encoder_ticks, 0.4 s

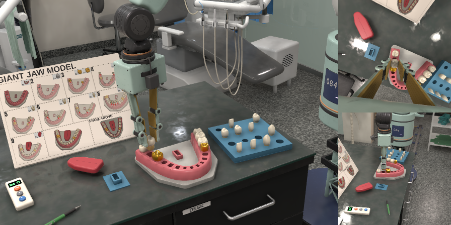R joints -2 53 87 0 41 76, 902 34 112, -2 0 -100, -96 -26 2, 29. Torso joints 155. Base. Camera 1235 996 689, -35 -83 -45, -91 42 -6
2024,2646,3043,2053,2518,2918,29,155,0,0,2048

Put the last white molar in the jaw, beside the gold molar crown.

2022,2650,3059,2048,2482,2924,0,155,0,0,2048
